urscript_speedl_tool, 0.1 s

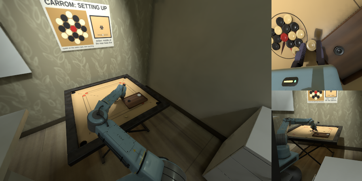R -133 576 743, -4 80 60, 100 0 7, 30. Base. Camera 1127, 0 56 83, 100 0 0

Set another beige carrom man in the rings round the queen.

speedl(in_tool([-0.022, -0.220, -0.013, 0.00, 0.00, 0.00]), a=5)
rq_move(170)
set_base([0.000, 0.000, 0.00])
